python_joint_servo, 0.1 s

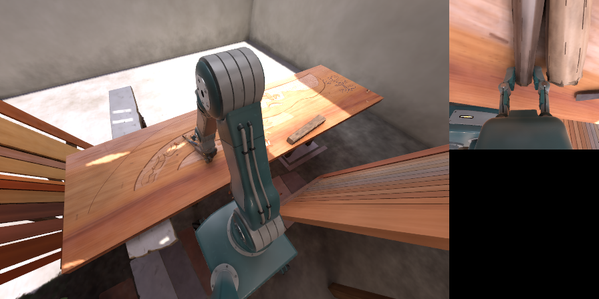R joints 3 24 131 0 25 -24, 383 -17 36, -1 0 -100, 36 -93 0, 25. Base. Head -30 55. Camera -1 118 692, 49 -29 -82, -51 -86 0
arm.servo_j([0.046, 0.420, 2.291, -0.007, 0.438, -0.412])
arm.gripper.move(0.025)
base.move(0.000, 0.000, 0.000)
head.move(-0.530, 0.963)

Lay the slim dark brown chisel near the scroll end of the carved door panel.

arm.servo_j([0.046, 0.421, 2.291, -0.006, 0.438, -0.412])
arm.gripper.move(0.000)
